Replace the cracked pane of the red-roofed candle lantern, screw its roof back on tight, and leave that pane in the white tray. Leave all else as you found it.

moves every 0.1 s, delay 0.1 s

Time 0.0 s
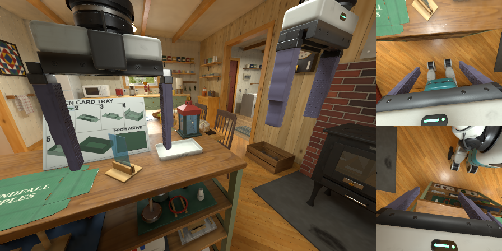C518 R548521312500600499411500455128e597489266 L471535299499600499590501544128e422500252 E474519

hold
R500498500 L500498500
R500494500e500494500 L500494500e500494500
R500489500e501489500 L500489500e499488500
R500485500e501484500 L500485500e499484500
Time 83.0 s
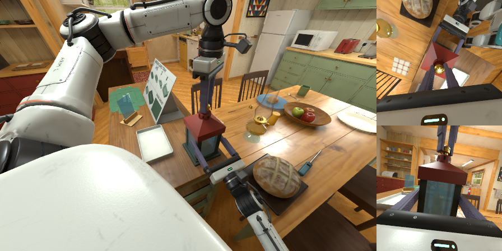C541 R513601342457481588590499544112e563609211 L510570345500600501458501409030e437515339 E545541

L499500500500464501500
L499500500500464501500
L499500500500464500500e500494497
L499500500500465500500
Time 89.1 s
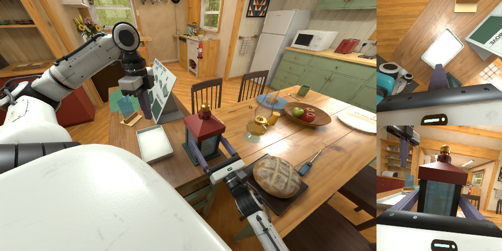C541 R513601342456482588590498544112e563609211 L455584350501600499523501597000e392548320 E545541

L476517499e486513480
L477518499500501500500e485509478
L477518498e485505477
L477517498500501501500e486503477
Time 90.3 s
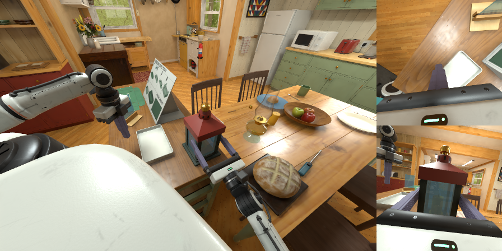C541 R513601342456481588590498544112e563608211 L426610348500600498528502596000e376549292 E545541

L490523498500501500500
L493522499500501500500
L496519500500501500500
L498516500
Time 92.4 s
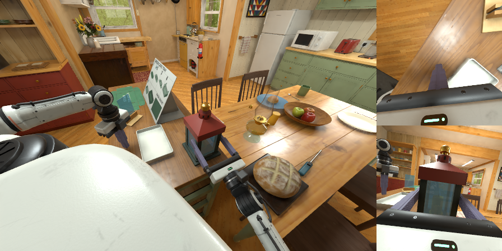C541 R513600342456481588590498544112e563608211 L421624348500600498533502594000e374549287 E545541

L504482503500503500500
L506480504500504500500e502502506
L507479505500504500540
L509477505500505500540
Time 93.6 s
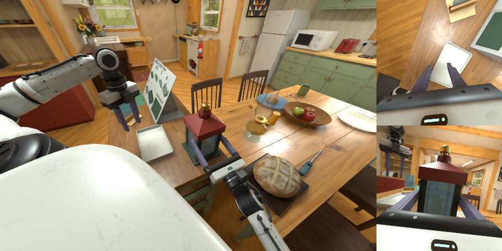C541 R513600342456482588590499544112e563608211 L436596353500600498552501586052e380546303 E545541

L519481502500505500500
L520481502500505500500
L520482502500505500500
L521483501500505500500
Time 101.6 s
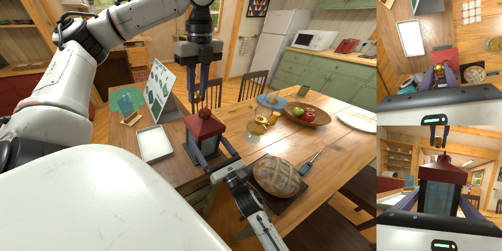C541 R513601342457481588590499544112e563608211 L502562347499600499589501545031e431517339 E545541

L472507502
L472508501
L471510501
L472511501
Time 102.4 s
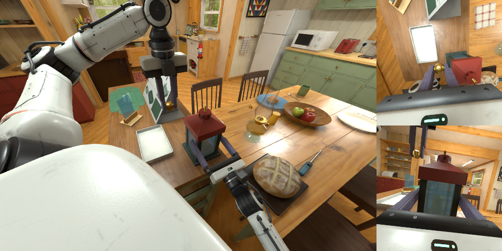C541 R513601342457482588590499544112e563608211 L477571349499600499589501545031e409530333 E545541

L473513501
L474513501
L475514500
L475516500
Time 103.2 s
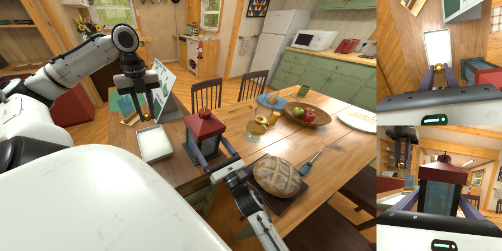C541 R513601342457482588590499544112e563608211 L454585349499600498589501545031e391544319 E545541

L477518499
L477518498e484508477
L476518498e483500475
L476518499e483498474
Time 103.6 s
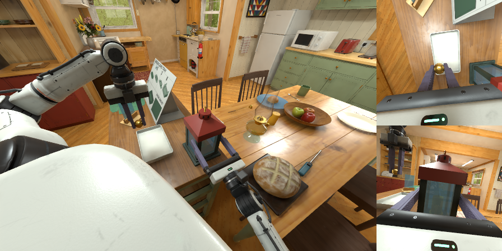C541 R513601342457482588590499544112e563609211 L443593348499600498589502545031e385551310 E545541

L477518499e485496475
L477518499e487491476
L478520499
L479521499e490496478
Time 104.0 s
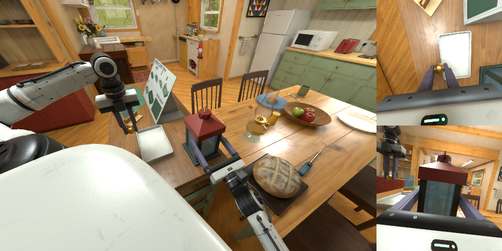C541 R513601342457481588590499544112e563609211 L433602348499600498589502545031e378548299 E545541

L480522499
L481522498
L484523498
L486523498
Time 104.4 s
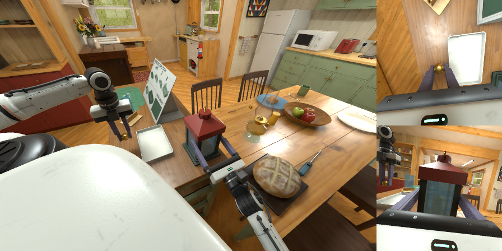C541 R513601342457482588590499544112e563609211 L424612347499600498589502545031e375547291 E545541

L489522498
L493520498e498504493
L496517498
L498514499
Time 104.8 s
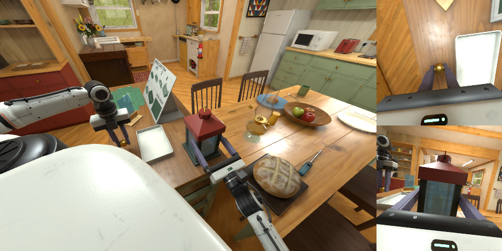C541 R513601342457482588590499544112e563608211 L420621346499600498589502545031e374547287 E545541

L499512499
L500509500
L500505500
L500503500
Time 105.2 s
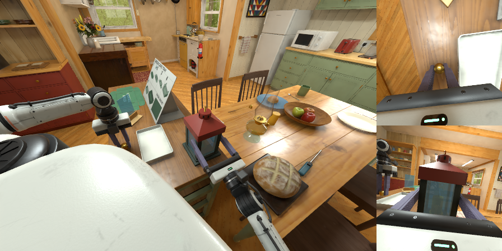C541 R513601342457482588590499544112e563608211 L420626346499600498589502545031e374547286 E545541

L500503500
L500503501
L500503501
L500503500
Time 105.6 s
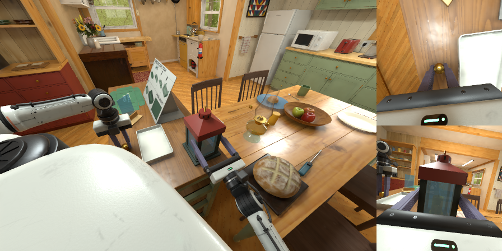C541 R513601342457482588590499544112e563608211 L420628346499600498589502545031e374547287 E545541

hold
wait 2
L500500500
L500501500
L500502500
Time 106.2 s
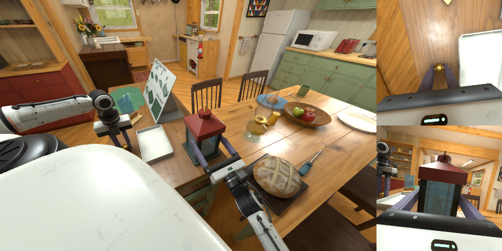C541 R513601342457481588590499544112e563609211 L420628346499600498589502545031e374547287 E545541

L500502500
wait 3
L500501500
hold
L499501500500500500520
hold
hold
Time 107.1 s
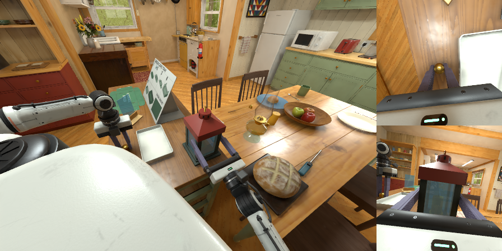C541 R513601342457482588590499544112e563608211 L420629346499600498589502545031e374547287 E545541

hold
L500501500
hold
hold
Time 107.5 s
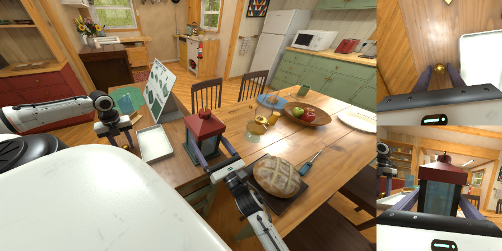C541 R513601342457482588590499544112e563608211 L420629346499600498589502545051e374547287 E545541

hold
L500496500
L501492500
L501490500
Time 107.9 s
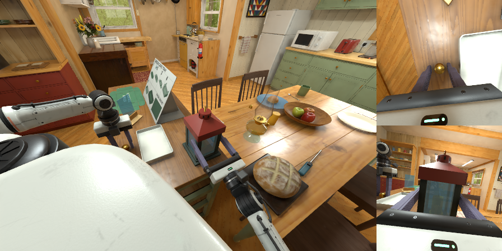C541 R513601342457482588590499544112e563608211 L420628346499600498589502545051e374547287 E545541

L501488500e499503497
L500483500
L501480500
L502477501
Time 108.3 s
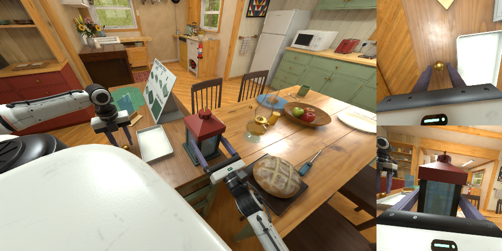C541 R513601342457481588590499544112e563609211 L420622346499600499589502545051e374548286 E545541

L504475503500500500516
L508475505
L512476506e504501514
L516477506
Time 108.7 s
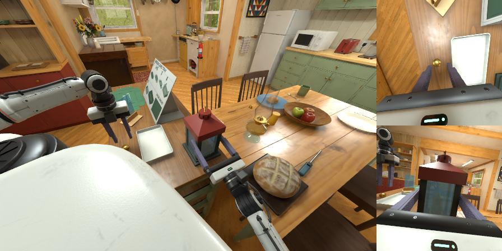C541 R513601342457481588590499544112e563609211 L423611348499600499589501545051e374547288 E545541

L518479506
L519480505
L520480504
L521480505
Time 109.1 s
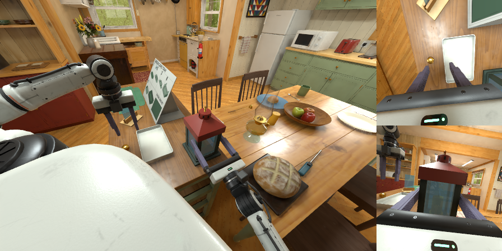C541 R513601342457481588590499544112e563609211 L431601350499600499589502545067e377546296 E545541

L522481505
L523482504
L524482504
L523482504
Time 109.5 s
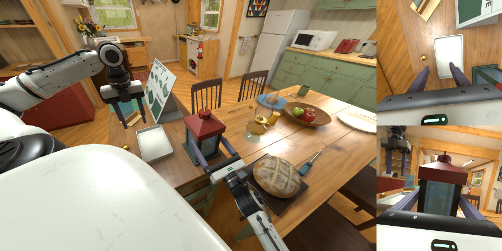C541 R513601342457481588590499544112e563609211 L441593352499600499589502545067e382544306 E545541

L523483503
L523484502
L524484502
L524484501
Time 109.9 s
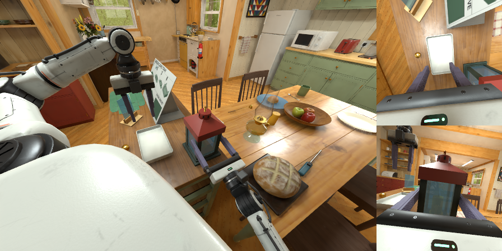C541 R513601342457481588590499544112e563609211 L451585353499600499589502545067e388542316 E545541

L525484501
L525485501
L524484500
L524484499
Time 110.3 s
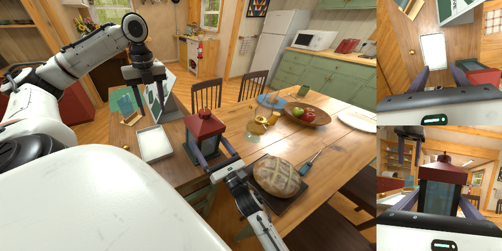C541 R513601342457481588590499544112e563609211 L462578354499600499589502545067e397539325 E545541

L525485499
L525485500e522489514
L526485500
L527486499e521486511
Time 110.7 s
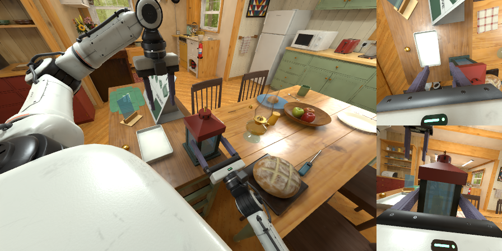C541 R513601342457481588590499544112e563609211 L473571354499600499589502545067e407536332 E545541

L527488497
L527488496
L527489496
L528491496e521485506
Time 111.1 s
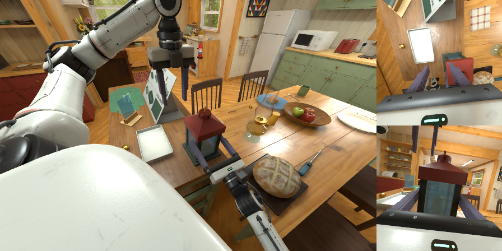C541 R513601342457481588590499544112e563609211 L485566352499600499589502545067e417530337 E545541

L528492495e519480503
L527493495e519481501
L527496494
L527500494
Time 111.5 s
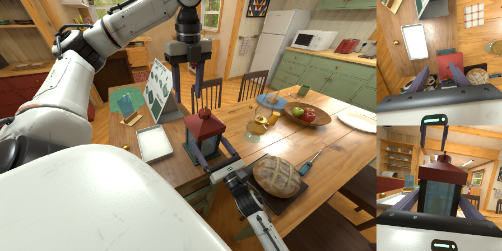C541 R513600342457481588590499544112e563608211 L497562350498600499589502545067e427522339 E545541

L526503493
L522505494
L518507494
L513509496
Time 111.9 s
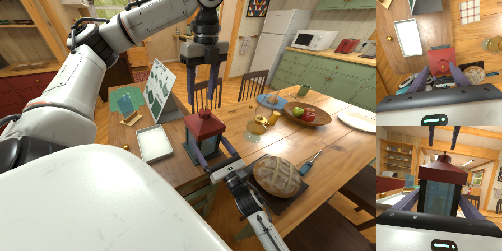C541 R513600342457481588590499544112e563608211 L508563347499600499589502545067e436520341 E545541

L508510497
L505510498
L502509499
L501508500
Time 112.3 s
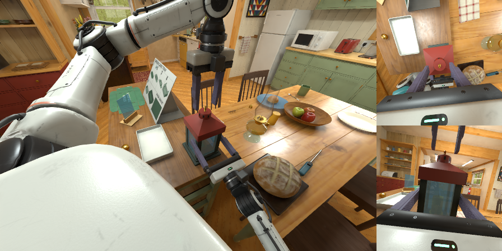C541 R513600342457481588590499544112e563608211 L512567346499600499589502545067e439521341 E545541

L500508500
L500509499
L500510499
L500510500
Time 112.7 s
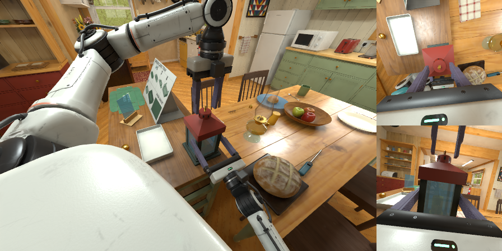C541 R513600342457481588590499544112e563608211 L512571346499600499589502545067e438522342 E545541

L500510501e497500500
L500509500
L500507500
hold
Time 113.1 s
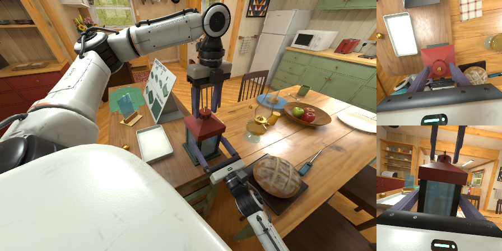C541 R513601342457481588590499544112e563609211 L512576346499600499589502545067e438523342 E545541

hold
hold
L500500499500500500460
L500500500500500500460
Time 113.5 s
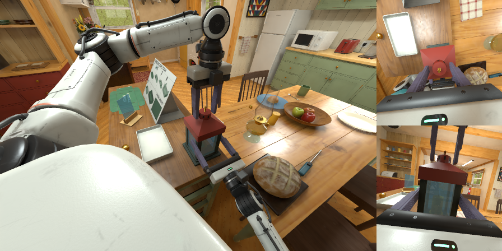C541 R513601342457481588590499544112e563609211 L512576346499600499589502545067e437524342 E545541

L500500500500500500460
L500500500500500500460
L500500500500500500490
L500500500500500500490
L500500500500500500490
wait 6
L500499500
L499496500
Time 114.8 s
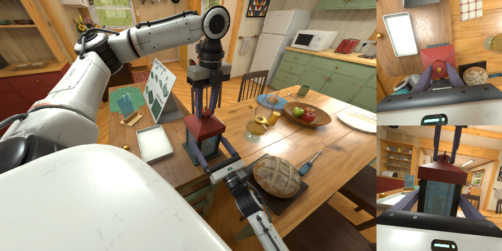C541 R513601342457482588590499544112e563609211 L512576346499600499589502545047e437524342 E545541

L500493500
L500491500
L500491500
L500490500
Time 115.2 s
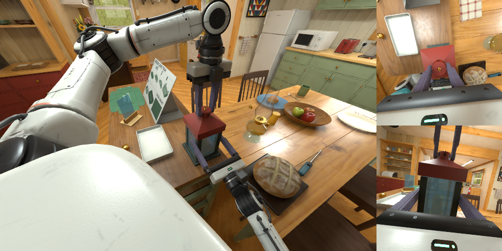C541 R513601342457481588590499544112e563609211 L512574346499600499589502545047e438523342 E545541

L501490500
L501491500
L501492500
L500492500
